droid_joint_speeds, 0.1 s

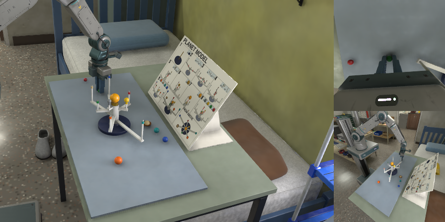R joints -25 55 3 92 -4 33 7, 555 248 26, 0 0 -100, 39 -92 0, 17. Torso joints 583. Base. Camera 327 -1138 865, 31 77 -56, 95 -31 9

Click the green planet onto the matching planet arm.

[0.03, -0.23, 0.01, 0.07, 0.01, 0.16, -0.02, 1.00, 0.001, 0.000, 0.000, 0.00]
